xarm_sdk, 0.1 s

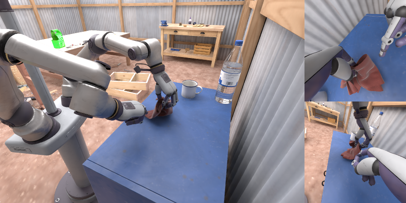R 520 -212 71, -10 28 -96, 76 64 11, 0, tips 36 86 104, 29 124 133, 5 27 83, -11 25 77. L 626 -79 70, -14 10 -98, -81 56 17, 0, tips 11 -49 135, 23 -58 139, 6 -71 138, -14 -74 134. Camera 658 -655 463, -11 83 -54, 99 12 -2
right.set_servo_cartesian([520.0, -212.1, 70.6, 173.4, -15.8, 131.9])
right.set_gripper_position(0)
right.move_thumb(36.3, 85.7, 104.1)
right.move_index(29.4, 123.9, 132.9)
right.move_middle(5.5, 27.4, 83.4)
right.move_ring(-10.6, 24.6, 77.0)
left.set_servo_cartesian([626.5, -79.1, 70.5, 170.0, -0.1, -124.6])
left.set_gripper_position(0)
left.move_thumb(11.1, -49.3, 134.7)
left.move_index(23.0, -58.0, 139.0)
left.move_middle(5.5, -71.2, 137.7)
left.move_ring(-13.9, -74.4, 133.7)

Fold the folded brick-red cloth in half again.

right.set_servo_cartesian([513.4, -188.5, 62.7, 175.7, -8.5, 136.4])
right.move_thumb(36.2, 85.6, 104.1)
right.move_index(29.0, 123.9, 132.9)
right.move_middle(5.5, 27.2, 83.4)
right.move_ring(-10.5, 24.8, 76.7)
left.set_servo_cartesian([626.6, -79.1, 70.6, 170.0, -0.1, -124.6])
left.move_thumb(21.3, -77.9, 120.1)
left.move_index(20.8, -32.9, 127.4)
left.move_middle(5.5, -70.0, 137.6)
left.move_ring(-14.1, -73.7, 133.7)
